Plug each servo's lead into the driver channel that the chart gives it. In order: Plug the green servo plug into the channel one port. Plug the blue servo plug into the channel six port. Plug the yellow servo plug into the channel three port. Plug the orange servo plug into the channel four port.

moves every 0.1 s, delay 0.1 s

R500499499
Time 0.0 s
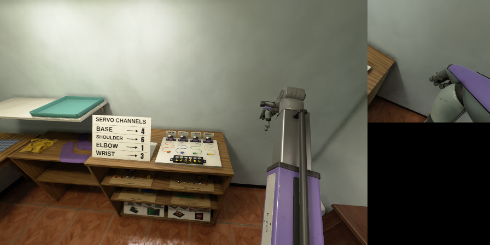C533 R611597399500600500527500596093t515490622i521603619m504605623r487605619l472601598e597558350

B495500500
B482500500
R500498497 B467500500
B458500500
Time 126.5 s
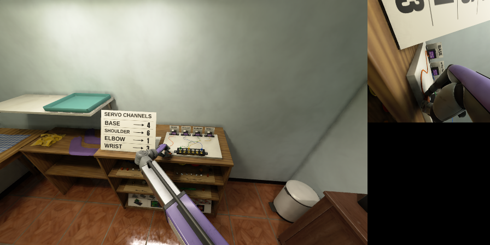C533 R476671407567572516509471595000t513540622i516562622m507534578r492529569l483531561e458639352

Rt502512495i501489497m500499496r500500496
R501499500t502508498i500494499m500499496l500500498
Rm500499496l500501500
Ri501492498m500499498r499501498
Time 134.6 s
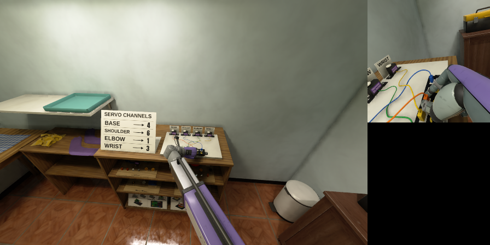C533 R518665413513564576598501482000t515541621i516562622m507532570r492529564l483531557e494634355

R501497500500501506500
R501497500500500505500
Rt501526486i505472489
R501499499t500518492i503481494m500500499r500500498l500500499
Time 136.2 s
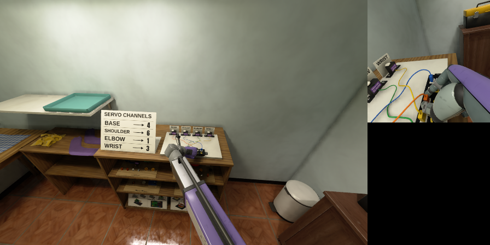C533 R518665413510564576598506482000t513539622i516564622m507533570r493529563l482531556e495633354

Rt499497500i499502500
Rt499496500i499502500
Rt499496500
R501499499t499495500i500499500
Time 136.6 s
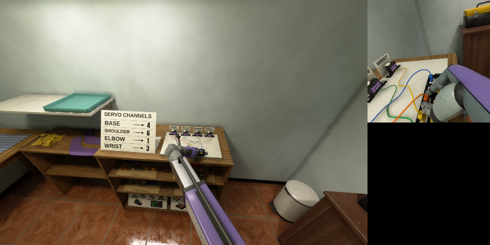C533 R518665413510564576598506482000t513539621i515565623m507533570r493529564l483531556e496633354

R502499499
R503498499i500498500
R503498499t499496501i500498500
hold
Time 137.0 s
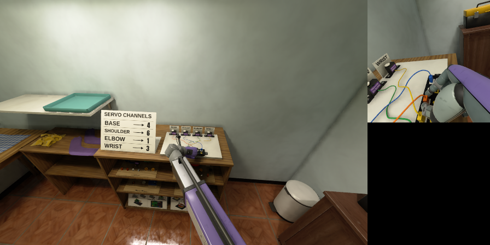C533 R518665412510564576598506482000t512536621i515564622m507532569r493529564l483531556e496633354

hold
R501499500t500498501
hold
Rt501499501
hold
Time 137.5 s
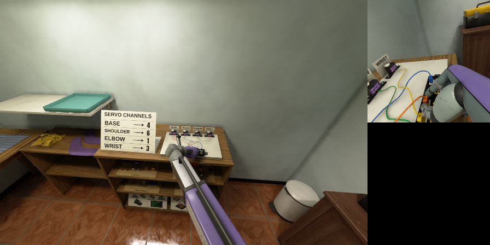C533 R519665412510564576598506482000t511535622i516563622m507532569r493529564l483531556e496632354

R501499499t501500501
R501498497
R500497494
R499493489t501501500
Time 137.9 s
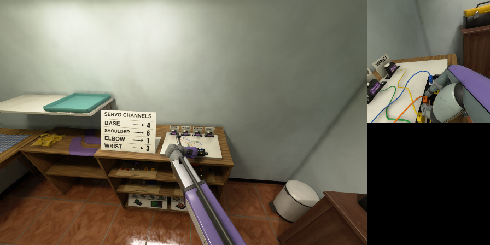C533 R519665412510564576598506482000t512534622i516563622m507532569r493529564l483531556e496632354

R499487485
R499474482t501498499m500502505r499500506l500500506
R498461480t502498499m500501507l500499507
R498449477m499502512l500501507
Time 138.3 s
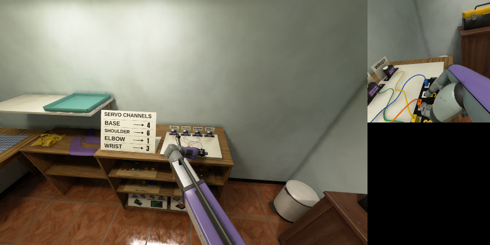C533 R518660407510564576598506482000t513535622i516563622m507533570r493529565l483531557e496628349

R498446474m499502509r499502508l500501504
R499452477m499502508
R500464482m500502506r499502506l500501507
R500480490l500501506
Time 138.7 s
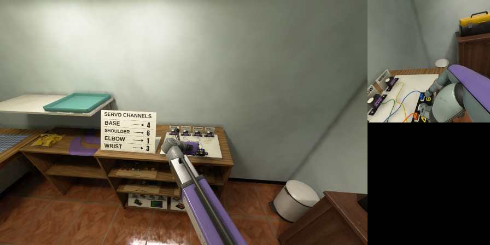C533 R517641398510565576598506482001t514533622i516563622m506535583r492530575l482531564e496613341

Rl500501505
R501498499
hold
hold
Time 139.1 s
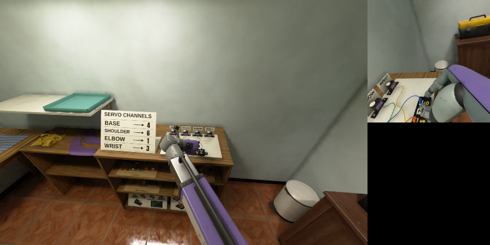C533 R517636396510564576598506482002t514533622i516563622m506536586r491531578l482532570e496609339

hold
hold
hold
hold
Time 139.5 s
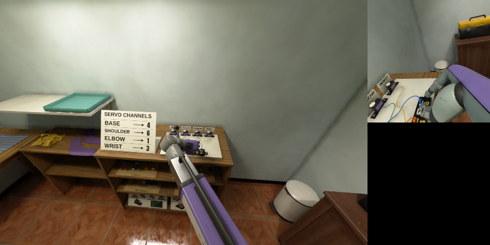C533 R517636396510564576598506482002t514533621i516563622m506536587r491531578l482532570e496609339

hold
hold
hold
hold
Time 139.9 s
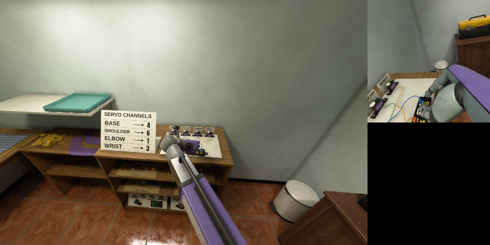C533 R517636396510564576598506482002t514533622i516563622m506536587r491531578l482532570e496609339

done
